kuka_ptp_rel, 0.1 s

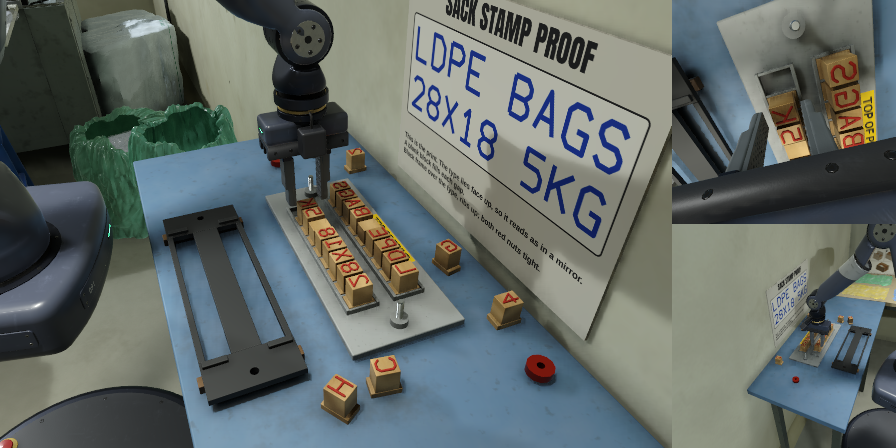R joints -10 36 100 -1 44 -91, 459 70 64, 1 -1 -100, 98 20 0, 36. Torso joints 480. Camera 387 -552 460, 15 80 -59, 98 -18 -1

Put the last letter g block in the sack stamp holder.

PTP_REL {A1 0.84, A2 0.01, A3 -0.83, A4 0.66, A5 0.87, A6 0.85}
GRIP(37.6)
